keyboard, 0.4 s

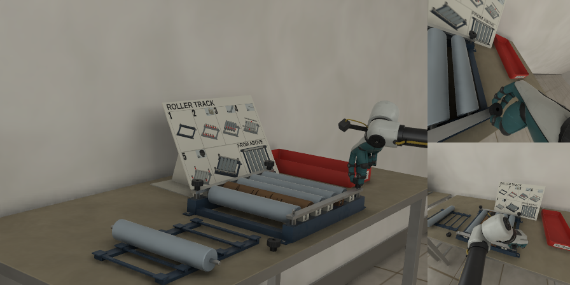R 437 439 1792, 1 100 0, -12 0 99, 20, tips 16 28 124, 28 63 125, 3 63 125, -10 43 56, -22 41 51. Base. Camera 532, 1 19 98, 100 -5 0

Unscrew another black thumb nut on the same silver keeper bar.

> q17 x15
